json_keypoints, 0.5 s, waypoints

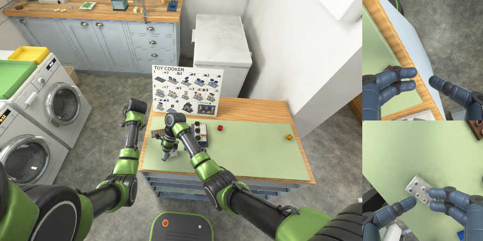R 455 97 46, 0 0 -100, 93 -38 0, 18, tips 0 -18 129, 12 17 130, -12 17 131. L 582 308 84, -1 -1 -100, 49 87 -1, 18, tips 0 18 129, 12 -17 130, -12 -17 130. Base. Camera 106 8 884, 56 5 -83, 9 -100 0
{"right": {"points": [454.6, 97.8, 166.5, 437.2, 104.7, 46.4, 472.5, 90.2, 46.5], "thumb": [0.0, -18.1, 129.2], "index": [11.5, 17.1, 130.3], "middle": [-11.5, 17.3, 130.6]}, "left": {"points": [582.8, 308.2, 203.6, 591.5, 324.2, 83.5, 572.7, 291.1, 83.8], "thumb": [0.0, 18.1, 129.1], "index": [11.5, -16.9, 130.2], "middle": [-11.5, -17.3, 130.5]}, "base": [0.0, 0.0, 0.000]}

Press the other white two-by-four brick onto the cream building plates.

{"right": {"points": [452.7, 95.4, 154.4, 435.3, 102.3, 34.4, 470.4, 87.9, 34.4], "thumb": [0.0, -18.3, 129.3], "index": [11.5, 17.4, 130.3], "middle": [-11.5, 17.2, 130.6]}, "left": {"points": [582.8, 308.0, 203.7, 591.5, 324.1, 83.6, 572.8, 291.0, 83.8], "thumb": [0.0, 18.3, 129.2], "index": [11.5, -16.7, 130.5], "middle": [-11.5, -17.0, 130.5]}, "base": [-0.1, 0.0, 0.000]}
